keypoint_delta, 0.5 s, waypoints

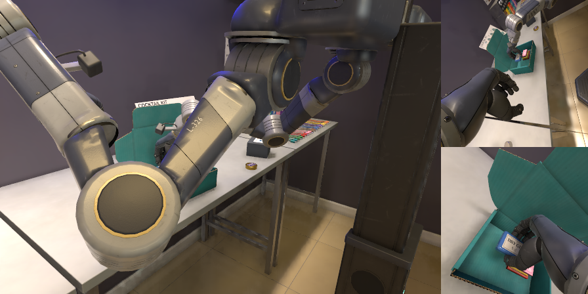R -176 375 905, -1 100 1, -75 -1 66, 43, tips 15 16 124, 20 74 125, 4 74 125, -13 74 121, -28 70 109. L -247 177 512, 1 100 9, -16 9 -98, 29, tips 15 -25 124, 21 -69 126, 4 -69 125, -12 -70 121, -27 -72 109. Base. Camera 1368, 1 31 95, 100 -4 0

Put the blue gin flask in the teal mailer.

R489507490487501509509500490t499518497i500490498m500495499r500498500l500500500 L500500500500500496501499505t500500500i500500500m500500500l500499500 B500500500
